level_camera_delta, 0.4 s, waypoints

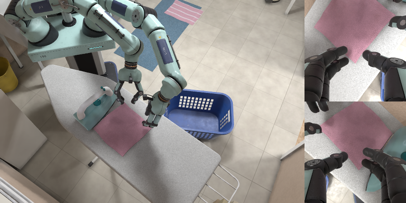R -119 1062 649, -12 86 -50, -99 -13 1, 33, tips 0 -29 176, 15 27 178, -15 27 178. L -16 1068 550, -40 91 -9, -1 10 100, 34, tips 0 29 177, 15 -27 178, -15 -27 178. Camera 2030, 0 86 52, 100 -1 0

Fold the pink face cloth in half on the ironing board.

R486554494502500500501t500499500i500500500m500500500 L488549495500499500501t500500500i500500500m500500500
